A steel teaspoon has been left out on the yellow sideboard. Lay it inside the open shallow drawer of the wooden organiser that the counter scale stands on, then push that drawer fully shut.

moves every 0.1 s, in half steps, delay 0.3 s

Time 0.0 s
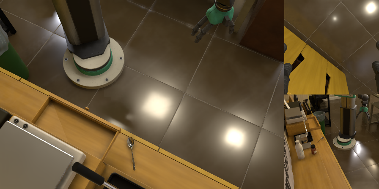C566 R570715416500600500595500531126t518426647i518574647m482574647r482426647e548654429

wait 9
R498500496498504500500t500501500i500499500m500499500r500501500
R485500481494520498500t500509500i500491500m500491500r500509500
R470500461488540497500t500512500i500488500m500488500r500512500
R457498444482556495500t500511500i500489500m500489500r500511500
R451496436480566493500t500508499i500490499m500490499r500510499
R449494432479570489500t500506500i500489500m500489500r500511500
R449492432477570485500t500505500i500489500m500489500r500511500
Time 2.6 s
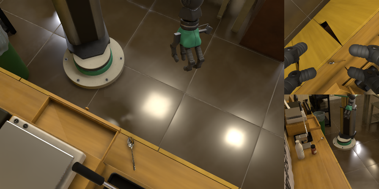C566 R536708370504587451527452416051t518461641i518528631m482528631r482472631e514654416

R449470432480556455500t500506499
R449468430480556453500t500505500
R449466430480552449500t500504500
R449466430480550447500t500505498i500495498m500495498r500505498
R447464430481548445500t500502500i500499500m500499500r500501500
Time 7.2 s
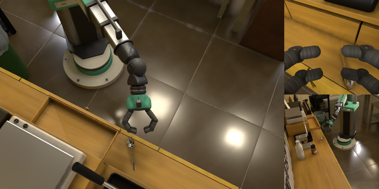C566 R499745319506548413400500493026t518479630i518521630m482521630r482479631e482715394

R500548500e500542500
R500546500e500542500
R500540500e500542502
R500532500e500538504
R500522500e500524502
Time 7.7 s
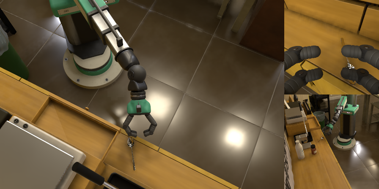C566 R499758319506548413400500493026t518479630i518521630m482521630r482479631e482730394

R500512500e500514500
hold
hold
hold
hold
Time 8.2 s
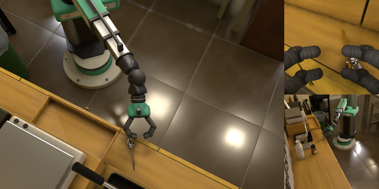C566 R499765319506547412400500493026t518479630i518521630m482521630r482479631e482736395

R491500484
R480500465
R474500453
R472500453
R474500457
R480500467500502500500
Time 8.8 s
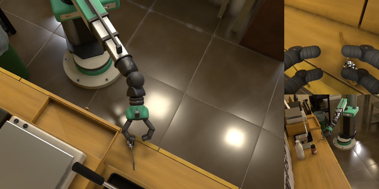C566 R496765314506547412400500493026t518479630i518521630m482521630r482479631e479736389

R489500480
hold
hold
hold
R502510494504502500500
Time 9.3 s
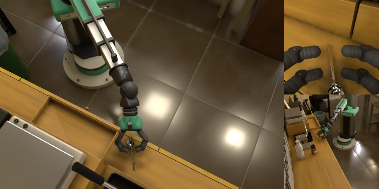C566 R491765306506547412400500494026t518479630i518521630m482521630r482479631e476736382

R501520486510504502500
R501524478514504501500
R501524478516502501500
R501522482514502499500
R501518486510502500500
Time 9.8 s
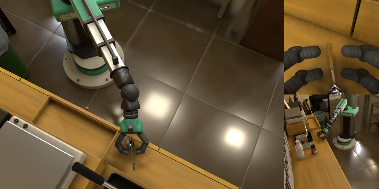C566 R491768304504551414400500495026t518479630i518521630m482521630r482479631e477736380

R499516488508500502500
R500510490506500500500
R500506496504500500500
Rm500501501
hold
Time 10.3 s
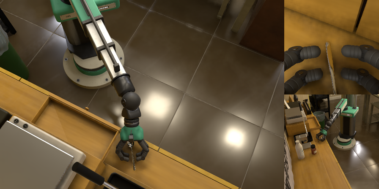C566 R491773299503560420400500497026t518479630i518521630m482520630r482479630e478736371

R500504498m500501502
Rt500505500i500496500m500498502r500503502
R500500498498500500500i500495500m500497502
R500498498t500505500i500495500
R500498498t500503500i500495500m500496501r500504501
R500498498498500500500t500502500i500495500m500496501r500504501
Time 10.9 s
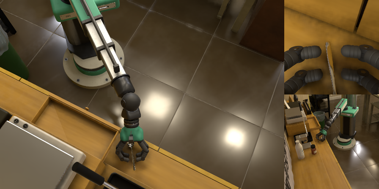C566 R491773299503560420400500496020t518482630i518518631m482521629r482479629e478736370

Rt500502500i500495500m500496501r500504501
Rt500503500i500495500m500496501r500504501
Ri500495500m500496500r500505500
Rt500503500i500495500m500495500r500505500
Rt500503500i500495500m500495500r500505500
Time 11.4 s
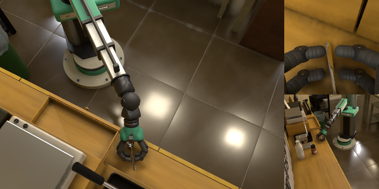C566 R491773299503560420400500496009t518486630i518511631m482516630r482483630e478736371

Rt500504500i500496500m500496500r500505500
Rt500504500m500496500r500505500
Rt500504500m500495500r500505500
Rt500504500m500501500r500499500
Rt500500499i500498499m500498499r500502499
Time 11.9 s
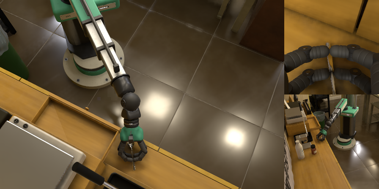C566 R491773299503560420400500496000t518491631i518505631m482510630r482490631e478736371

Rt500502498i500494497m500495497r500505497
Rt500504496i500491494m500492495r500508495
Ri500491494m500491495r500509495
Rm500492496
hold
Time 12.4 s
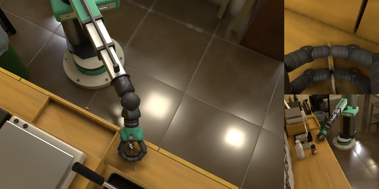C566 R491773299503560420400500496000t518492630i518504631m482509630r482491630e478736371

hold
R500498500
R500492500e500492500
R500486500e502486500
hold
hold
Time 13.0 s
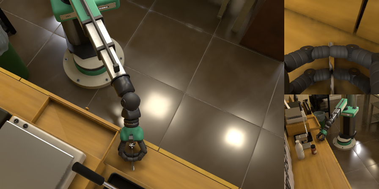C566 R491772299503560420400500496000t518493630i518504630m482509630r482491630e478735371

R500500500
hold
hold
R511500520
R522500543
R529500559
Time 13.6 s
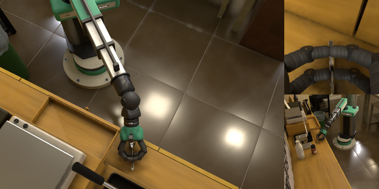C566 R491771299503559420400500496000t518493630i518504630m482509630r482491630e478734371

R533500565
R529500557
R522500543
R511500522
R504500508
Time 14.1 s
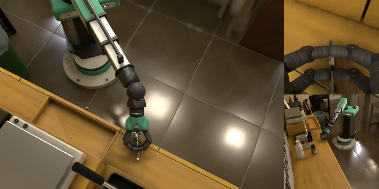C566 R497771311503559420400500496000t518493630i518504630m482509630r482491630e483734382

hold
hold
hold
R500496500
R500486500e502486500
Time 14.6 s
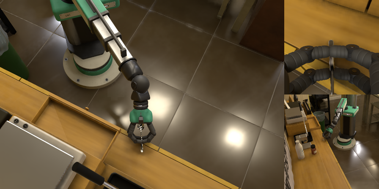C566 R500771317503559420400500496000t518493630i518504630m482509630r482491630e485734387

R500476500e502476500
R500468500e502468500
R500460500e502462500
R500452500e502458502
R500444500e500456504
R500444500e500458504
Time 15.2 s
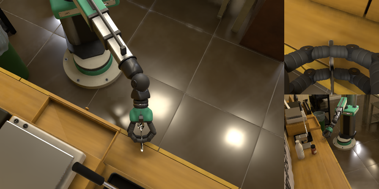C566 R500765317503560420400500496000t518493630i518504630m482509630r482491630e485727387

R500450500e502458502
R500450500e502458500
R500452500e502458500
R500452500e502458500
R500452498e500458500
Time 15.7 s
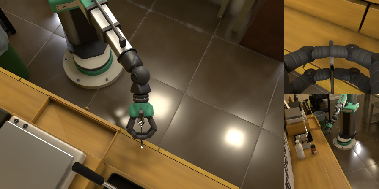C566 R500752317503558419400500496000t518493630i518504630m482509630r482491630e485717388

R500452500e500458500
R500448500e500458502
R500448500e500458502
R500452500e500458500
R500454500e500458500
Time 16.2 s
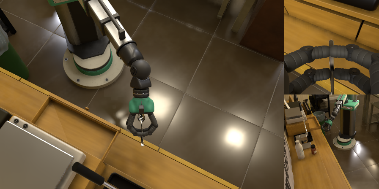C566 R500739317503558419400500496000t518493630i518504630m482509630r482491630e485702388

R500450500e500458500
R500450500e500458502
R500450500e500458502
R500452500e500458500
R500452500e500458500
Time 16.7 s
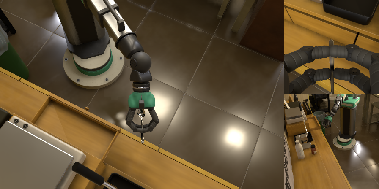C566 R500726317503558419400500496000t518493630i518504630m482509630r482491630e485689388

R500452500e500458500
R500454500e500458500
R500462500e502458496
R500472500e502466496
R500484500e500482500
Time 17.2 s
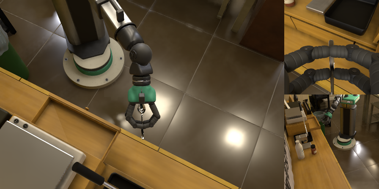C566 R500715317503558419400500496000t518493630i518504630m482509630r482491630e485679388

R500494500
hold
hold
hold
R472508499506496502500
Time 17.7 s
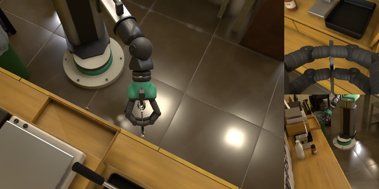C566 R500709317503559420400500496000t518493630i518504630m482509630r482491630e485672387

R440516499510492504500
R418522498514488503500
R408526496518484505500
R400528497518484505500
R398526497516484505500
R398526497518482503500
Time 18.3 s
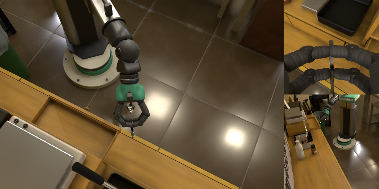C566 R489712317506565424400499491000t518493630i518504630m482509630r482491630e474672385

R398524495518482503500
R400520497516482503500
R406518498514482503500
R420516498512484503500
R440512497510488502500
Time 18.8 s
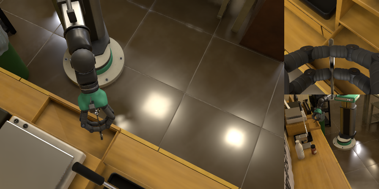C566 R458720316516578439404498472000t518493630i518504630m482509630r482491630e440672377

R468506497
R490502500
hold
R500500500502500500500
hold
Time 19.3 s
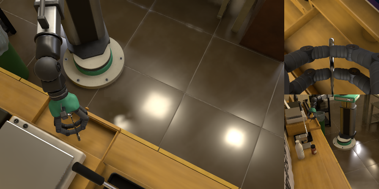C566 R442723316522583448408500462000t518493630i518504630m482509630r482491630e426672373

hold
hold
R500500494
R498500490
R498500494498498502500
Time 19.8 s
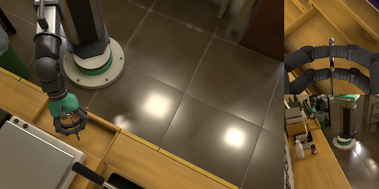C566 R442723316522583449408500462000t518493630i518504630m482509630r482491630e426672372

hold
R500500500500500500500
hold
hold
R500502500
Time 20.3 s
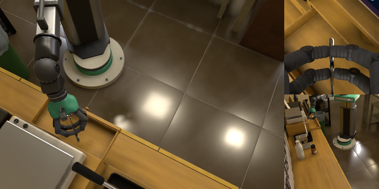C566 R442723315521583448408499461000t518493630i518504630m482509630r482491630e426672371

R500510500e500512502
R500526500e500526502
R500542500e502538498
R500552500e502544496
R500556500e504544494
R500552500e502542496
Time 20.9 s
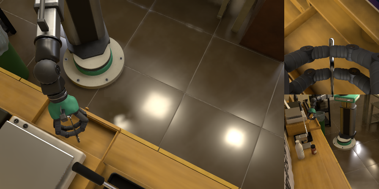C566 R442725315521583448408499461000t518493630i518504630m482509630r482491630e426674371

R500546500e500542502
R500534500e498540506
R500518500e498520504
hold
hold
